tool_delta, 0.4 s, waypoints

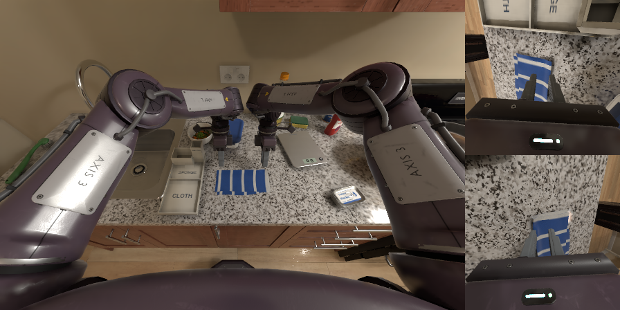R 131 513 388, 0 91 -41, 1 -41 -91, 22. L -46 512 389, 0 91 -41, 0 41 91, 22. Base. Head 0 50. Camera 576, 0 77 64, 100 0 0

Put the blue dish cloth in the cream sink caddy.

R512503493507502491508 L499497500497500508504 B500500500
